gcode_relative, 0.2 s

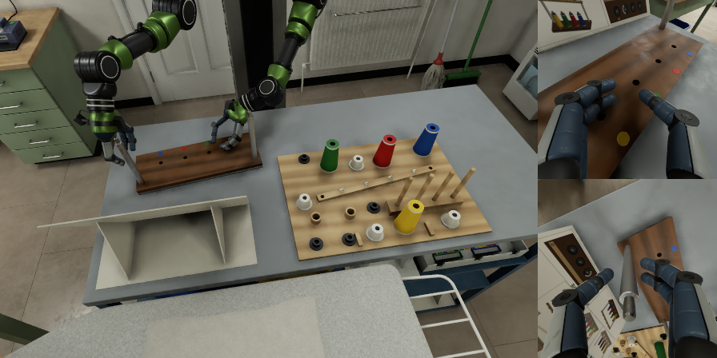R 543 -495 166, 0 0 -100, -95 32 0, 36, tips 0 -28 145, 12 26 146, -12 26 147. L 448 -237 44, 56 -66 -50, -76 -65 0, 31, tips 0 24 145, 12 -23 147, -12 -23 147. Base. Camera 1207 -209 813, -59 10 -80, 21 98 -4

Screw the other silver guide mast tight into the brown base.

T1 G91 G1 X0.2 Y0.7 Z0.0 A0.0 B0.1 C19.6 S36.0
T2 G91 G1 X0.0 Y0.0 Z0.0 A0.0 B0.0 C0.0 S33.2
